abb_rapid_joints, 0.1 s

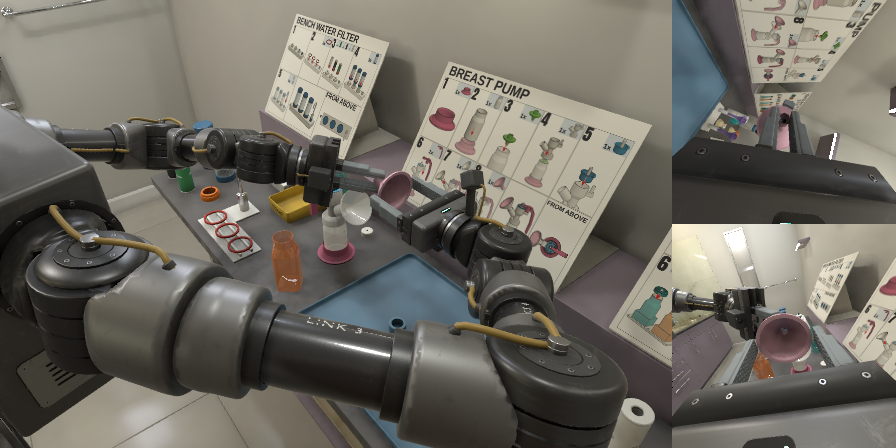R joints 80 66 -103 102 14 42 -101, 543 -240 270, 22 98 1, 98 -22 0, 77. L joints 64 8 -75 105 -12 -41 -11, 553 -188 270, 55 -82 -18, 23 -6 97, 15. Torso joints 772. Base. Camera -8 -644 710, 57 57 -59, 68 -74 -6
T_ROB_R: MoveAbsJ [79.6,66.3,-103.2,101.7,14.0,42.4,-101.4], vmax, fine, tool0;
T_ROB_R: g_MoveTo 77.5;
T_ROB_L: MoveAbsJ [64.1,8.3,-75.1,104.5,-11.7,-41.0,-11.2], vmax, fine, tool0;
T_ROB_L: g_MoveTo 14.8;
Set_torso [771.6];
Set_base [0.0,0.0,0.0];

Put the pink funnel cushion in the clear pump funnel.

T_ROB_R: MoveAbsJ [79.6,66.2,-103.2,101.6,14.0,42.5,-101.3], vmax, fine, tool0;
T_ROB_R: g_MoveTo 59.5;
T_ROB_L: g_MoveTo 7.2;
